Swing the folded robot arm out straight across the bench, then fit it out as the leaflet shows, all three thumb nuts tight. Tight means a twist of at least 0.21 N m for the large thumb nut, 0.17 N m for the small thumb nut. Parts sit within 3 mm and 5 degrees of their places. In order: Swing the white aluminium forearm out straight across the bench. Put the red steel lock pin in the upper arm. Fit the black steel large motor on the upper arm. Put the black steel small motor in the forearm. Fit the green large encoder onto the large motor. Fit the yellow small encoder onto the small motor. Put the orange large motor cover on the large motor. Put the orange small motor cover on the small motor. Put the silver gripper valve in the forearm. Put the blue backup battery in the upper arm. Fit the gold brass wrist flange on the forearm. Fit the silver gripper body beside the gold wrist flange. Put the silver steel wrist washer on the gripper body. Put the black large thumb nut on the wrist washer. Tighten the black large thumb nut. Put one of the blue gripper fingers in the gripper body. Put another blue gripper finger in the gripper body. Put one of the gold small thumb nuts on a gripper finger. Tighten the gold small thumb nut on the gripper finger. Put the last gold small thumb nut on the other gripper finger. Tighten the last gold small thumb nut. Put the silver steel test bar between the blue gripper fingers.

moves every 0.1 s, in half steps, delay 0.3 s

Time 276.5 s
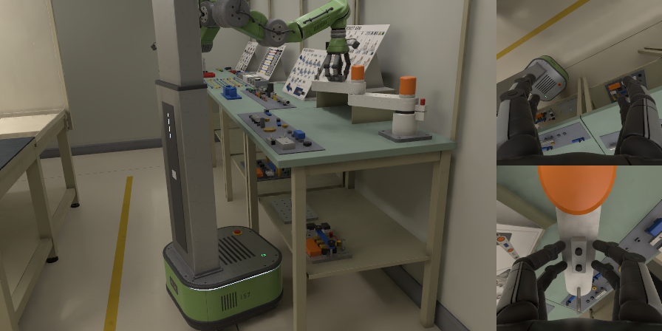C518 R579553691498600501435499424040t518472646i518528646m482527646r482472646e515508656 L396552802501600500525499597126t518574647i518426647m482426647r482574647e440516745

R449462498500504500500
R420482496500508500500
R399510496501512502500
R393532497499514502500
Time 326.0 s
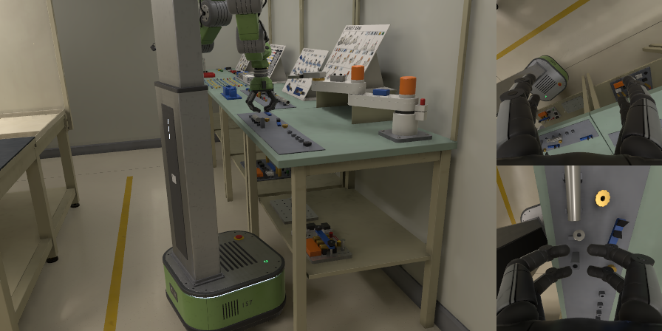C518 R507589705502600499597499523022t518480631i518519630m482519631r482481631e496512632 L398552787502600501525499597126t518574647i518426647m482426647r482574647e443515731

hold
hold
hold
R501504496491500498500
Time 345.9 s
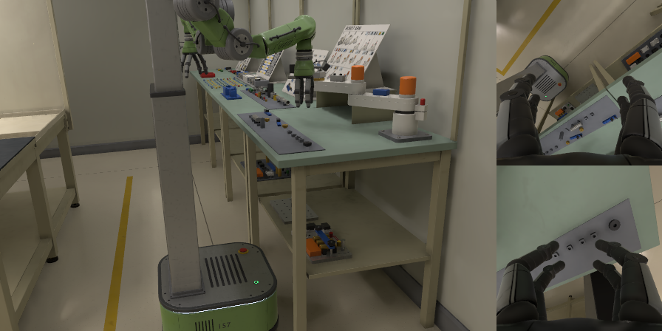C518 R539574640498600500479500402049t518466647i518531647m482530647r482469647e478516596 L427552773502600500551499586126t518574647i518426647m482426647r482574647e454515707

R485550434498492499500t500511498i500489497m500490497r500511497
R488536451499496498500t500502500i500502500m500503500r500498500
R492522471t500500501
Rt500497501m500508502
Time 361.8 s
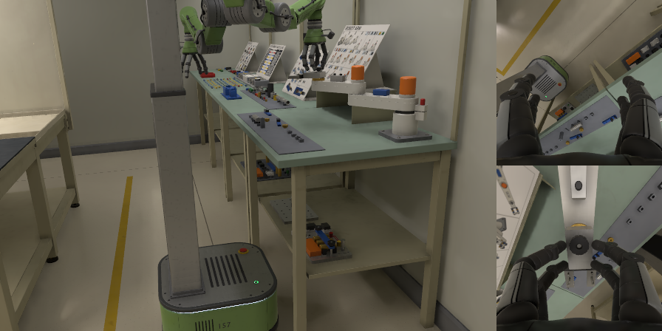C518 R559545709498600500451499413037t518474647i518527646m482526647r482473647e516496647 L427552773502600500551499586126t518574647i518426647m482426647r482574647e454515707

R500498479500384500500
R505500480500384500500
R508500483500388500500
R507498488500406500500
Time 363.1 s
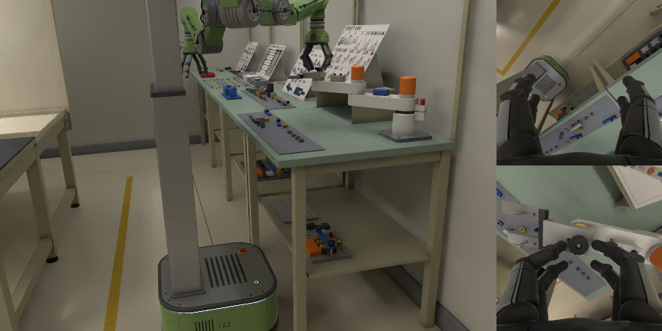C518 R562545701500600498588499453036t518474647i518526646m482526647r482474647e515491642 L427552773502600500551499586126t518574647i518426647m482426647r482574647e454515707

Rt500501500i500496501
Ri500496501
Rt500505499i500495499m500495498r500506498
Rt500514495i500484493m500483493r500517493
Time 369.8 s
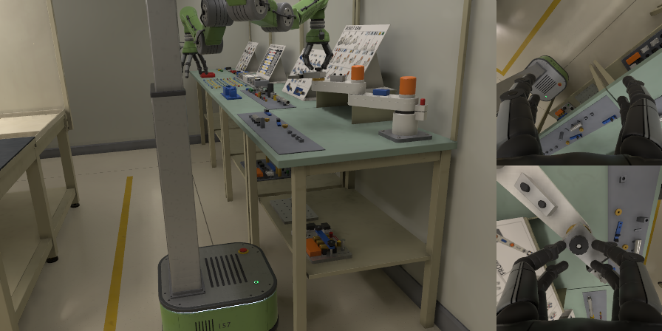C518 R562545712499600501405499469037t518473646i518526646m482526646r482473646e518496649 L427552773502600500551499586126t518574647i518426647m482426647r482574647e454515707

R489500482500384500500
R493498481500384500500
R496498480500384500500
R498498480500382500500
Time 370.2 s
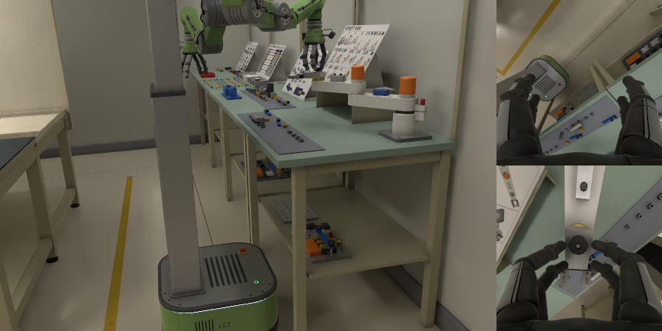C518 R559545708498600500461499408037t518473646i518526646m482526646r482473646e515495647 L427552773502600500551499586126t518574647i518426647m482426647r482574647e454515707

R503498480500384500500
R507498481500384500500
R508500485500396500500
R507498490500418500500
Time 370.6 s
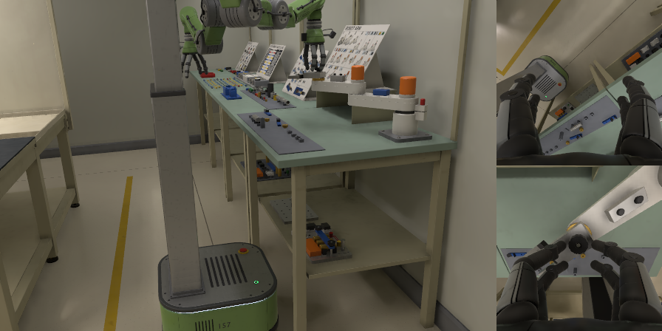C518 R559545703499600499544499410037t518473646i518526646m482526646r482473646e514493643 L427552773502600500551499586126t518574647i518426647m482426647r482574647e454515707

R504498493500448500500
hold
R499498496500496500500
hold
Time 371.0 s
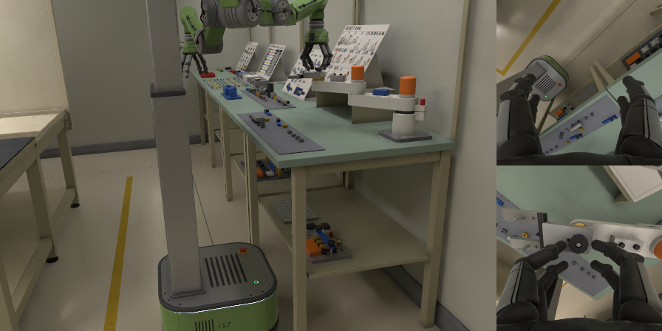C518 R562545701500600498588499452037t518473646i518526646m482526646r482473646e515490642 L427552773502600500551499586126t518574647i518426647m482426647r482574647e454515707

hold
Rt500505500i500496500m500495500r500504500
hold
Rt500505500i500496500r500504500
Rt500505500i500496500m500495500r500504500
Rt500499500i500496500m500496500r500504500
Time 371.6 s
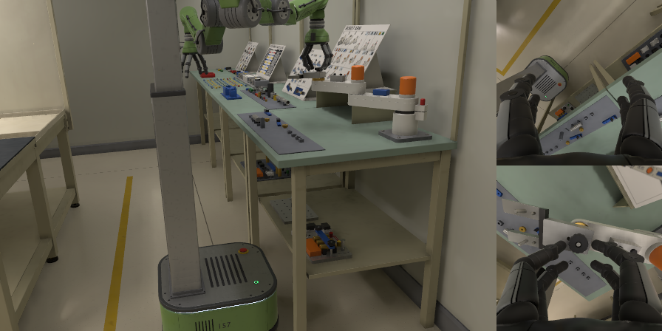C518 R562545701500600498588499453034t518475646i518525646m482524646r482475646e515490642 L427552773502600500551499586126t518574647i518426647m482426647r482574647e454515707

Rt500499500i500496500r500504500
Rt500506498i500494498m500494498r500506498
Rt500515495i500482493m500483493r500517493
Rt500523491i500471486m500473487r500526487
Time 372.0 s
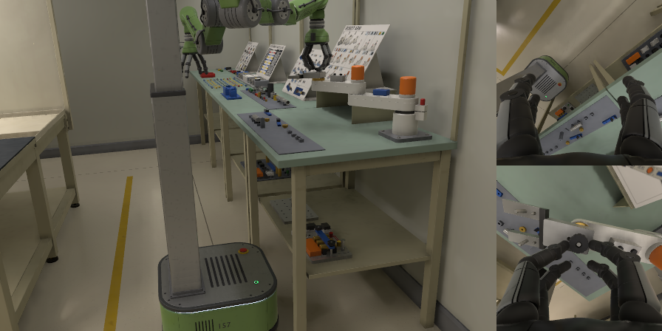C518 R562544701500600498588499453028t518478647i518522647m482519646r482480646e515490642 L427552773502600500551499586126t518574647i518426647m482426647r482574647e454515707

Rt500523490i500469485m500476487r500524488
Rt500523490i500469485m500484492r500516492
Rt500521492i500472488m500487494r500513495
R498498499500508500500t500520493i500474489m500489496r500511496
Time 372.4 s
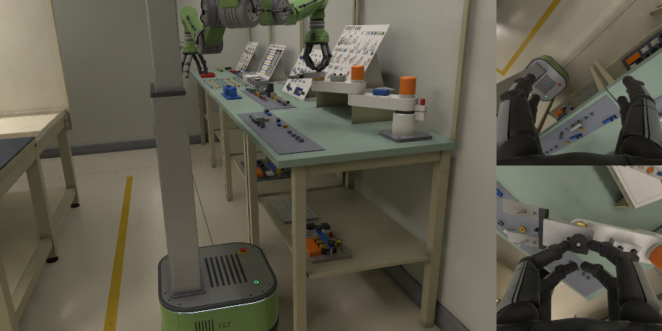C518 R562545701500600498588499453023t518480646i518520646m482505641r482494641e515490642 L427552773502600500551499586126t518574647i518426647m482426647r482574647e454515707

R496498499500526500500t500518493i500475490m500490496r500509496
R492500502500550500500t500516494i500478492m500493497r500507497
R491500505500574500500t500513495i500482494m500496498r500503499
R490500509500594500500t500511496i500485495m500499499r500501500
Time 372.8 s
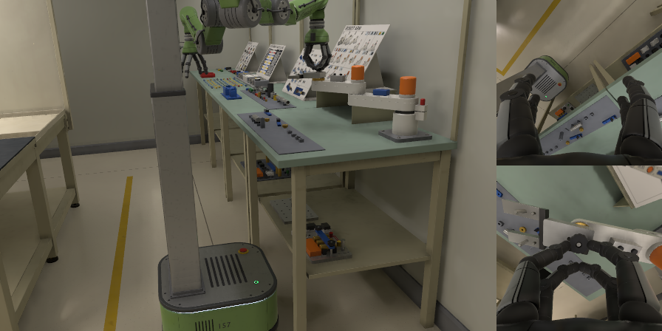C518 R562545701499600498586499449023t518481647i518520646m482505642r482494642e515491642 L427552773502600500551499586126t518574647i518426647m482426647r482574647e454515707

R491500513500610500500t500509497i500487496m500501501r500499501
R494500514500618500500i500489497m500502501r500498501
R498500515500620500500t500508498m500502501r500497501
R504500513500620500500i500490497m500502500
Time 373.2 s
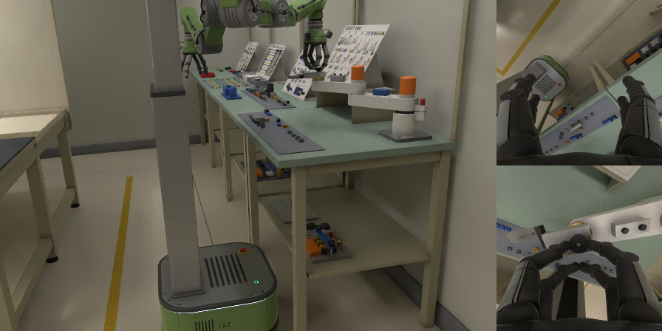C518 R559545703498600498544499410024t518480647i518520646m482506642r482493642e515493644 L427552773502600500551499586126t518574647i518426647m482426647r482574647e454515707

R506500513500620500500m500502501r500497501
R510500512500620500500i500491498m500502501e509496516 Le499502502
R513500509500620500500t501508498m500502501
R516500504500620500500
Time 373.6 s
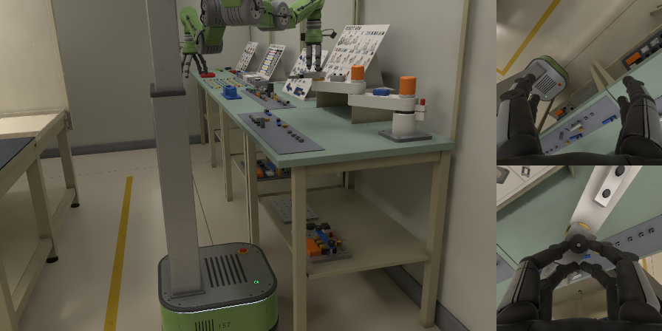C518 R558545708498600500459499409025t518479647i518520646m482508643r482490643e516496647 L427552773502600500551499586126t518574647i518426647m482426647r482574647e454515707

R516500499500620500500t501507497i499492497r500499500
R515500496500620500500t500506498i499493498m500502501r500498501
R516502491500620500500m500503501r500497501
R515502487500620500500t500507498i499491497m500501500r500499500
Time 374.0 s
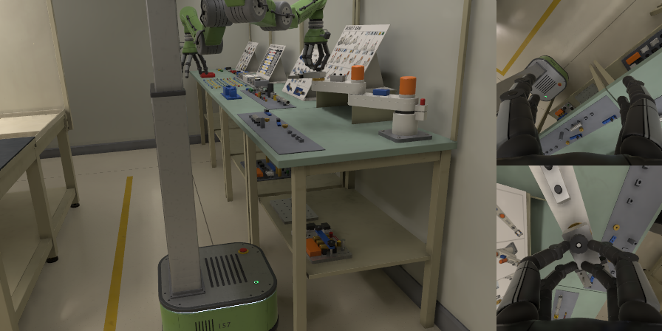C518 R562545712499600502404499473025t518480647i518520647m482510644r482489644e519495650 L427552774502600500551499586126t518574647i518426647m482426647r482574647e454515707

R512500484500620500500t501509497i499488496m500497498r500503498
R509500481500620500500t501509497i499486496m500495498r500505498
R507502479500620500500t501510497i499485495m500495498r500505498
R504502478500620500500t500511496i499484494m500495498r500505498
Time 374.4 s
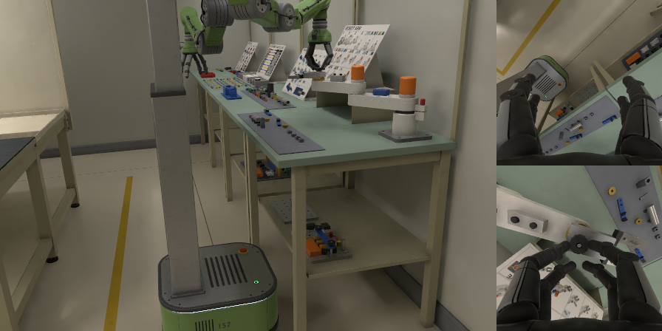C518 R567545712500600502418499557025t518480647i518521647m482512645r482487645e521497650 L427552773502600500551499586126t518574647i518426647m482426647r482574647e454515707

R500500477500620500500i499485495m500497499r500503499
R494500479500620500500t500509497i499487496m500499500r500500501
R492500479500620500500m500501501r500499501
R489500482500618500500t500508498i499489497m500502501r500498501
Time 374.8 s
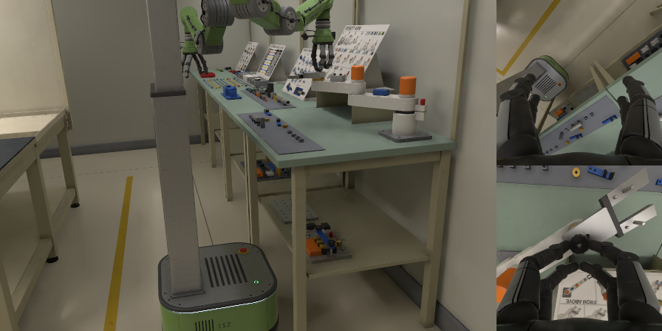C518 R570545708502600501492499600024t518481647i518521646m482507642r482492642e521500648 L427552773502600500551499586126t518574647i518426647m482426647r482574647e454515707

R485500485500618500500t500507498i499490497m500503501r500498501
R485500490500608500500t500506498i499491498m500503501r500497501
R487500491500588500500i499492498m500504501r500496501
R490500494500558500500t501506498i499493498
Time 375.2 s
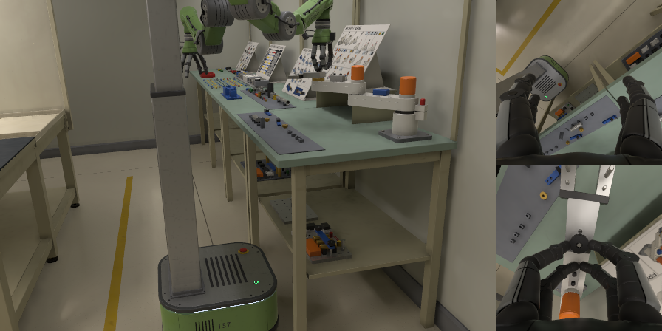C518 R569545703502600499572499570024t518480647i518521647m482507643r482491643e520505646 L427552773502600500551499586126t518574647i518426647m482426647r482574647e454515707

Ri499492498r500498500
R499500498500506500500t500508497i499488496m500498499r500502499
R499500498t500510496i499485495m500495498r500506498
Rt500512496i499484494m500493497r500507497
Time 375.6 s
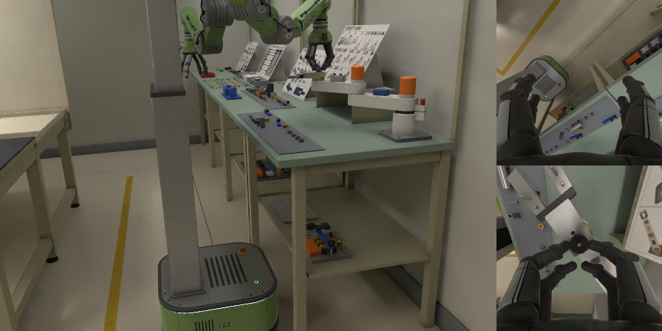C518 R566545701501600499598499521025t518480647i518521647m482511644r482487644e519507645 L427552773502600500551499586126t518574647i518426647m482426647r482574647e454515707

Rt500506498i499492498m500498499r500502499
R499500498500498500500t500500501i500500501m500504501r500496501
R499500498500486500500t500499500i500501500m500506502r500494502
R504500499500464500500t500498500i500502500m500506502r500494502
